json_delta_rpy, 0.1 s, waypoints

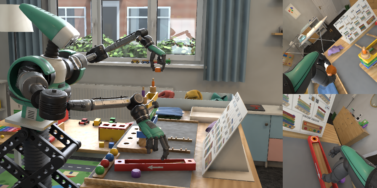R 606 -286 71, 2 3 -100, 79 -61 0, 66, tips 15 6 124, 24 87 125, 7 88 125, -10 40 66, -21 39 60. L 544 332 337, 0 1 -100, -98 18 0, 19, tips 15 -22 124, 15 -69 125, 6 -44 67, -10 -42 59, -21 -40 54. Base. Camera 731 -1541 549, -14 97 -19, 99 15 1

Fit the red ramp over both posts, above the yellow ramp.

{"right": {"position": {"x": -0.4, "y": 1.1, "z": -3.1}, "rotation": {"roll": 0.1, "pitch": 0.0, "yaw": -9.6}, "thumb": {"thumb_x": -0.1, "thumb_y": -0.4, "thumb_z": 0.1}, "index": {"index_x": 0.0, "index_y": 0.5, "index_z": 0.0}, "middle": {"middle_x": 0.0, "middle_y": 0.2, "middle_z": 0.0}, "ring": {"ring_x": 0.0, "ring_y": -0.1, "ring_z": -0.2}, "little": {"little_x": 0.2, "little_y": 0.3, "little_z": -0.3}}, "left": {"position": {"x": 0.2, "y": 0.1, "z": -0.3}, "rotation": {"roll": -0.2, "pitch": -0.1, "yaw": -0.8}, "grip": 0.05, "thumb": {"thumb_x": 0.0, "thumb_y": -4.7, "thumb_z": -1.3}, "index": {"index_x": 0.5, "index_y": 4.8, "index_z": -0.9}, "middle": {"middle_x": 0.0, "middle_y": -0.1, "middle_z": -0.2}, "ring": {"ring_x": -0.1, "ring_y": -0.1, "ring_z": -0.1}, "little": {"little_x": 0.4, "little_y": 0.0, "little_z": 0.1}}, "base": {"forward": 0.4, "left": 0.0, "turn_left": 0.0}}
